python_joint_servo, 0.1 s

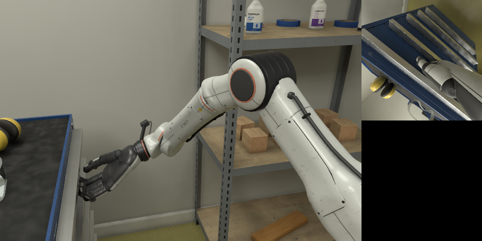R joints 24 45 89 71 71 27, 830 -60 132, 67 68 30, 25 18 -95, 0, tips 92 135 113, 33 114 149, 6 119 158, -19 111 150, -45 97 129. Torso joints 449. Camera 148 454 606, 47 -78 -40, -86 -52 0
arm.servo_j([0.417, 0.786, 1.551, 1.237, 1.246, 0.468])
arm.gripper.move(0.000)
arm.move_thumb(0.092, 0.135, 0.113)
arm.move_index(0.033, 0.114, 0.149)
arm.move_middle(0.006, 0.119, 0.158)
arm.move_ring(-0.019, 0.111, 0.150)
arm.move_little(-0.045, 0.097, 0.129)
torso.move(0.449)

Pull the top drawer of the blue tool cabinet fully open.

arm.servo_j([0.416, 0.780, 1.551, 1.235, 1.245, 0.474])
arm.move_thumb(0.092, 0.136, 0.114)
